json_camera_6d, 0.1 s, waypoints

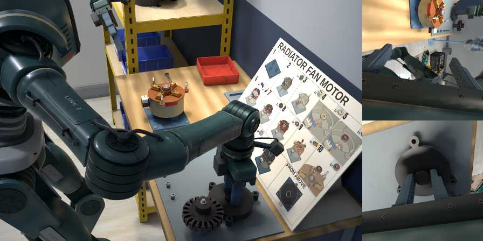R 115 166 919, -1 82 58, 28 56 -78, 30. L -206 -257 1290, 40 89 -23, -4 -24 -97, 110. Base. Camera 711, 1 -82 -57
{"right": {"position": [0.115, 0.166, 0.919], "rotation": [0.961, -0.154, 0.228, 0.275, 0.558, -0.783], "gripper": 0.030}, "left": {"position": [-0.206, -0.257, 1.290], "rotation": [0.915, -0.399, 0.056, -0.044, -0.235, -0.971], "gripper": 0.110}, "base": [0.000, 0.000, 0.000]}

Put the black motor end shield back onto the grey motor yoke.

{"right": {"position": [0.113, 0.158, 0.925], "rotation": [0.962, -0.155, 0.225, 0.274, 0.554, -0.786], "gripper": 0.011}, "left": {"position": [-0.206, -0.257, 1.291], "rotation": [0.915, -0.399, 0.056, -0.043, -0.235, -0.971], "gripper": 0.110}, "base": [0.000, -0.001, 0.001]}
